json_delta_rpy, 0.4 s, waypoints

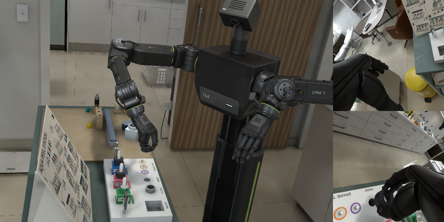R 487 -21 155, 0 0 -100, -11 99 0, 26, tips 12 19 104, 20 57 105, 5 58 105, -8 36 47, -19 35 43. L 453 344 290, 0 0 -100, -100 0 0, 81, tips 13 10 103, 18 -89 104, 3 -90 105, -11 -90 102, -24 -88 86. Base. Camera 1403 860 836, -69 -61 -39, -69 71 11

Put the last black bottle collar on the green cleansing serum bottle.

{"right": {"position": {"x": 31.0, "y": 72.7, "z": 5.1}, "rotation": {"roll": 0.5, "pitch": -0.2, "yaw": 12.3}, "grip": 0.13, "thumb": {"thumb_x": 3.0, "thumb_y": 19.0, "thumb_z": -5.0}, "index": {"index_x": -1.7, "index_y": -8.6, "index_z": -2.3}, "middle": {"middle_x": -0.2, "middle_y": -9.0, "middle_z": -3.1}, "ring": {"ring_x": 0.0, "ring_y": 0.1, "ring_z": -0.2}, "little": {"little_x": 0.3, "little_y": -0.4, "little_z": 0.0}}, "left": {"position": {"x": 0.3, "y": 0.6, "z": -0.4}, "rotation": {"roll": -0.1, "pitch": 0.0, "yaw": 0.0}}}
